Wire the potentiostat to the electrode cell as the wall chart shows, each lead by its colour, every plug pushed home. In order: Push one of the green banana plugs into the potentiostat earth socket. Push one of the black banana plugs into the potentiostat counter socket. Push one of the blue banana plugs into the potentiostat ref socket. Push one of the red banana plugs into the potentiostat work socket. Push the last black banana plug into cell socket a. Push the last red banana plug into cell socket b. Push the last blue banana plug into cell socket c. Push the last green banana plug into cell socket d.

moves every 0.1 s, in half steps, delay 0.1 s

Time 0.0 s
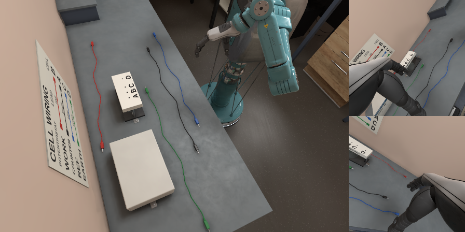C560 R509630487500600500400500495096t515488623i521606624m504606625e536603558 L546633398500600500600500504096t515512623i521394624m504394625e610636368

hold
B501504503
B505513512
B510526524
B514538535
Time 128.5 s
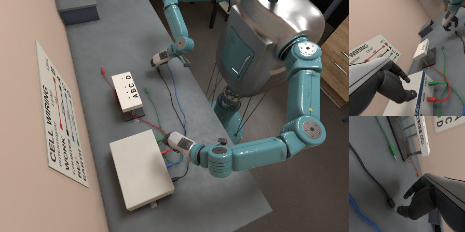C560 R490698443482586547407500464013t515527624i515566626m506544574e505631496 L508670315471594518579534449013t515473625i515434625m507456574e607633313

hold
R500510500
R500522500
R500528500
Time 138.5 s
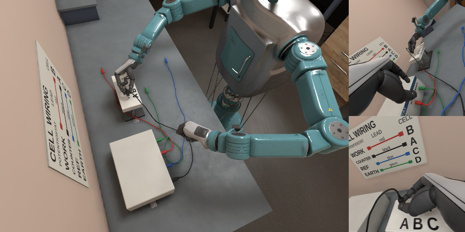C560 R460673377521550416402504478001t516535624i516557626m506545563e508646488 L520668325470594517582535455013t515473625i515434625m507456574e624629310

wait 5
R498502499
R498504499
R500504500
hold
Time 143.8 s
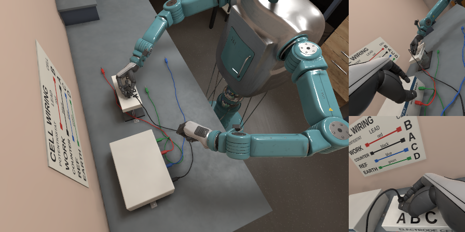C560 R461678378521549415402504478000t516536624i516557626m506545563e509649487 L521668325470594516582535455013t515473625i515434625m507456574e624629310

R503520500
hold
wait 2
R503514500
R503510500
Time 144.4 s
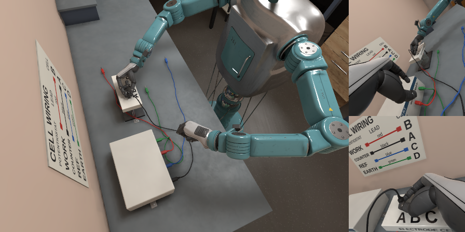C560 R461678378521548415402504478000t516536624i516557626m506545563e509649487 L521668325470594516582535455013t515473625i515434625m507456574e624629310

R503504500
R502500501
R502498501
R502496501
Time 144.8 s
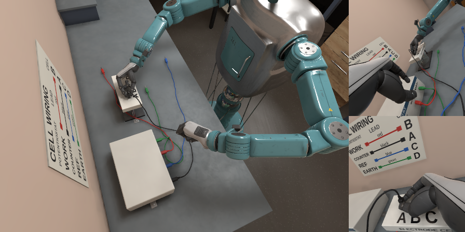C560 R461678378521549416402505478000t515536624i516557626m506545563e509649487 L520668325470594517582535455013t515473625i515434625m507456574e624629310

R500492500
R500490500
hold
hold
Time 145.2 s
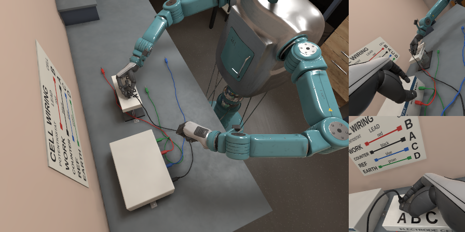C560 R461677377521550416403505478000t514536624i516557626m506545563e509649487 L520668325470594517582535455013t515473625i515434625m507456574e624629310

hold
R500498503
R500502503
hold
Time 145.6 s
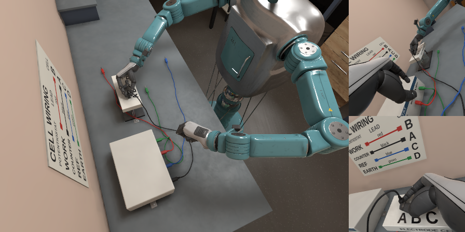C560 R461677377521550416403505478000t513536623i516557626m506545563e509649487 L520668325470594517582535455013t515473625i515434625m507456574e624629310

R499502502
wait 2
Rt504524490i505474488
Rt501509497i501491497
Rt500499500i500501500
Rt500499500i500501500
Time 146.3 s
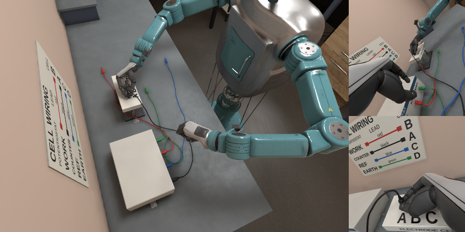C560 R461678378521549416403505478001t514536624i516558626m506545563e509649487 L520668325470594517582535455013t515473625i515434625m507456574e624629310

Rt500499500i500501500
Rt500498500i500502500
Rt500495499i499506499m500500502
Rt501492500i499508499
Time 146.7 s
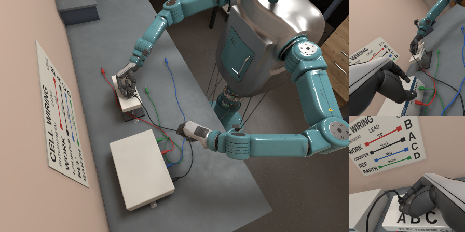C560 R461678378521550416402505478005t514533624i516560626m506545563e509649487 L520668325470594517582535455013t515473625i515434625m507456574e624629310

Rt501495500i499506499m500499507
Rt501498501i500502500m500497506
Rm500499507
Rm500500505
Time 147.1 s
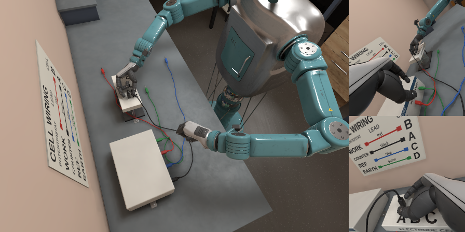C560 R461678378521550416402505478013t514527624i515567625m507543569e509649487 L520668325470594517582535455013t515473625i515434625m507456574e624629310

hold
Rm500500502
hold
R502498501
R498492512
R492484525
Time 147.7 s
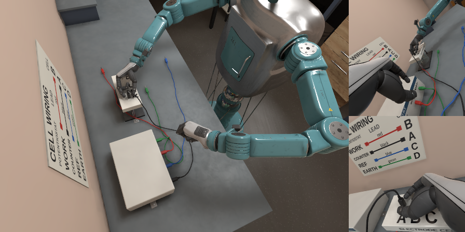C560 R461678378521550416403505478012t515527624i515567625m507543574e509649488 L520668325470594517582535455013t515473625i515434625m507456574e624629310

R489474535504500501500
R490470541510498503500
R491468542518496507500
R490468544522496508500
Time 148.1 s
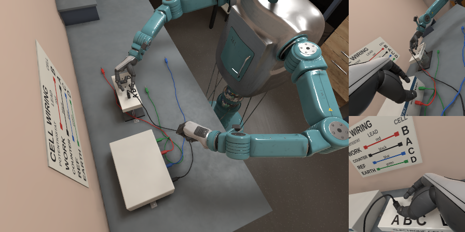C560 R459673384521553418402504478012t515527624i515567625m507543574e508645494 L520668325470594517582535455013t515473625i515434625m507456574e624629310

R487468544525498508500
R486468545525498508500
R487468544525496508500
R487470541525496508500
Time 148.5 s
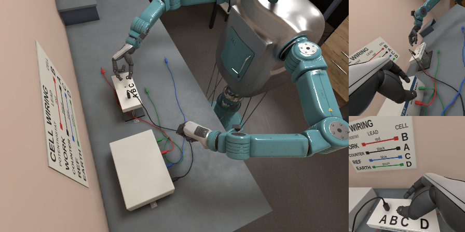C560 R457667394519567428403503477012t515527624i515567625m507543574e505637499 L520668325470594517582535455013t515473625i515434625m507456574e624629310

R485472540525496508500
R487474538524496509500
R488480534521498507500
R490486525515498504500
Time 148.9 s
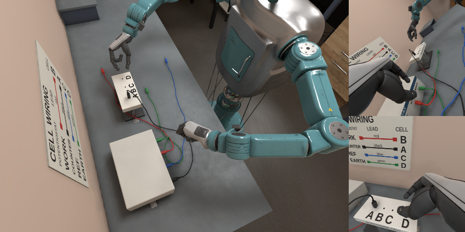C560 R454661403516579441403501475012t515527624i515567625m507543574e505629502 L520668325470594517582535455013t515473625i515434625m507456574e624629310

R494492513509500502500
hold
R501498498
hold
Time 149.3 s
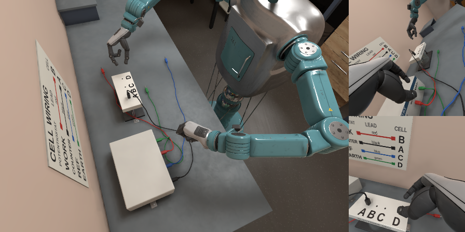C560 R452660407515584447403501475012t515527624i515567625m507543574e505626503 L520668325470594517582535455013t515473625i515434625m507456574e624629310

hold
hold
R499500502 L499500502
R498500509 L493500505 B500500503
R496500517500502500500 L488500508500502500500 B500500506
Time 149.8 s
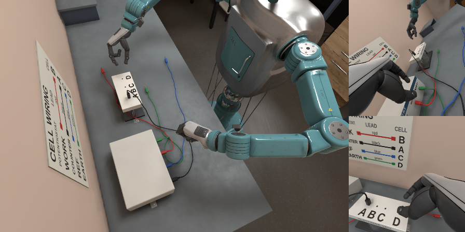C560 R452660407515584447403501475012t515527624i515567625m507543574e505626503 L520668325470594516582535455013t515473625i515434625m507456574e624629310

R495500522500504500500 L484500513500504500500 B500500510
R494500529500506500500 L477500518500506500500 B500500513
R493500536500506500500 L473500522500506500500 B500500515
R490502542500506500500 L470500525500506500500 B500500517
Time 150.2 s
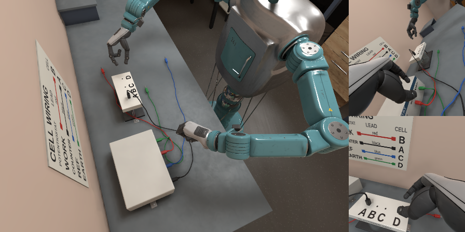C560 R452659407515584447403501474012t515527624i515567625m507543574e503626503 L520668325470594517582535455013t515473625i515434625m507456574e624630310

R490500547500508500500 L468500527500508500500 B500500519
R489500550500510500500 L464500530500510500500 B500500521
R490500551500510500500 L461500529500510500500 B500500522
R488500552500508500500 L461500532500508500500 B500500522
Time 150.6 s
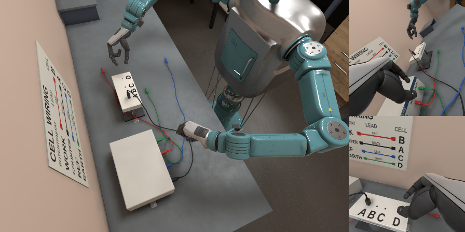C560 R452660407514584447403501475012t515527624i515567625m507543574e501627505 L520668325470594517582534455013t515473625i515434625m507456574e624631311

R488500554500508500500e508492542 L462500532500508500500 B500500522
R489500552500508500500 L463500530500508500500 B500500522
R491500549500508500500 L463500528500508500500 B500500521
R490502546500508500500 L467500526500508500500 B500500519
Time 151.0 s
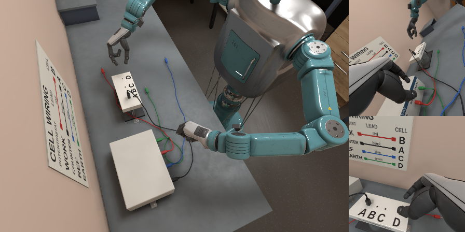C560 R452659407514583447403500474012t515527624i515567625m507543574e499626506 L520668325470594517583534455013t515473625i515434625m507456574e624632313

R491500542500508500500 L470500526498508501500 B500500517
R493500535500506500500 L474500522498506501500e471496506 B500500515
R493500529502504499500 L477500516500504500500 B500500513
R495500522502504499500 L484500513500504500500 B500500510
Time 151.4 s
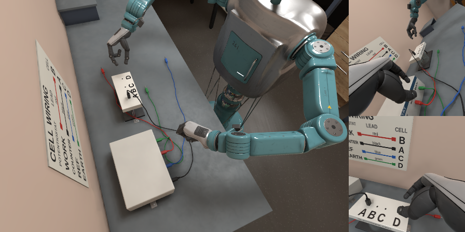C560 R452660407514583447403500474012t515527624i515567625m507543574e497626507 L520669325470594516582534455013t515473625i515434625m507456574e624633315

R497500515 L489500509 B500500506
R497500510 L494500505 B500500503
hold
hold
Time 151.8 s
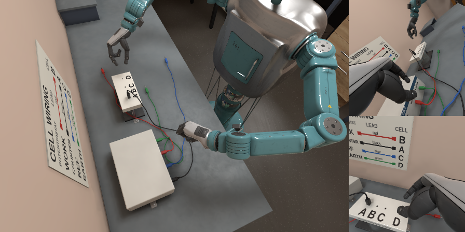C560 R452660407515584447403501474012t515527624i515567625m507543574e497625507 L520668325470594516583534455013t515473625i515434625m507456574e623632316

hold
R498500501
R494500509504498502500
R487500520511498504500
R479502529518498507500
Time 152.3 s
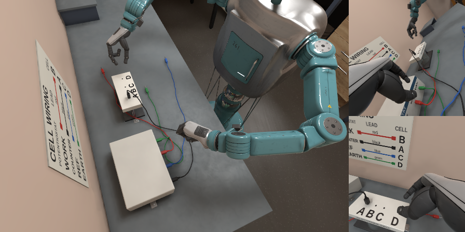C560 R452660408515584448404501473012t515527624i515567625m507543574e497625507 L520668325470594516583534455013t515473625i515434625m507456574e624632316

R474502532520496507500
R470506536523496507500
R468508540526496511500
R468514540526496511500
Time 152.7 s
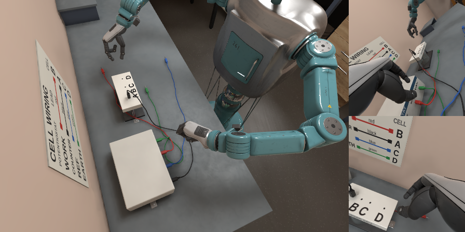C560 R445661416511592463404500471012t515527624i515567625m507543574e497623507 L520668325470594516583534455013t515473625i515434625m507456574e624632316

R468518537526494511500
R467520533526494511500
R468520530526496511500
R466522528526496511500
